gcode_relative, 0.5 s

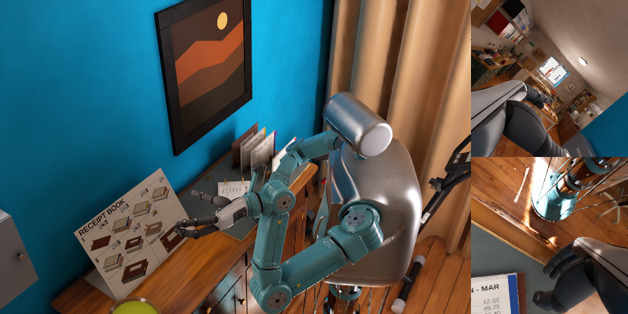R 362 -175 67, 70 -40 -58, -41 43 -80, 32, tips 15 24 124, 21 70 125, 4 72 125. L 465 408 611, 99 -11 0, -11 -99 0, 96, tips 15 12 123, 21 -106 124, 4 -106 125. Base. Camera 229 1176 1339, 12 -80 -59, -99 -13 -3

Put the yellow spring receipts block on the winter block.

T1 G91 G1 X-2.2 Y-58.9 Z43.2 A16.8 B7.4 C-23.0 S31.5
